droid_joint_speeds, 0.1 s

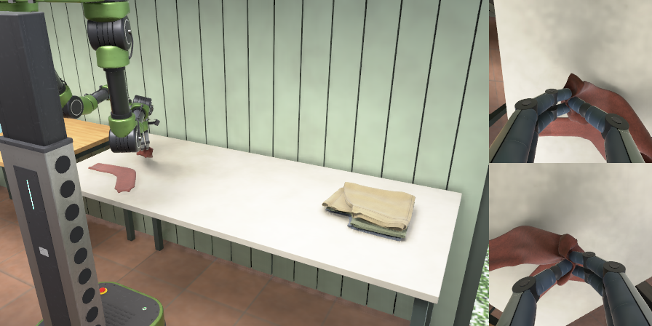R joints -30 -4 106 16 -65 155, 433 16 135, 0 0 -100, -59 -80 0, 0, tips 0 -6 142, 12 7 144, -12 8 144. L joints 8 18 79 40 -100 89, 576 222 136, 0 0 -100, 2 -100 0, 0, tips 0 6 141, 12 -7 144, -12 -7 144. Torso joints 758. Base. Camera -1003 -1319 856, 80 45 -39, 48 -88 -2

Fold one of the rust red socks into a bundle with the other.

[-0.11, -0.19, 0.17, 0.01, 0.02, -0.03, 1.00, 0.000, 0.000, 0.000, 0.000, 0.000, 0.000, 0.000, 0.000, 0.000, 0.08, -0.31, 0.39, 0.03, -0.03, 0.11, 1.00, 0.000, 0.000, 0.000, 0.000, 0.000, 0.000, 0.000, 0.000, 0.000, 0.000, 0.000, 0.000, 0.00]
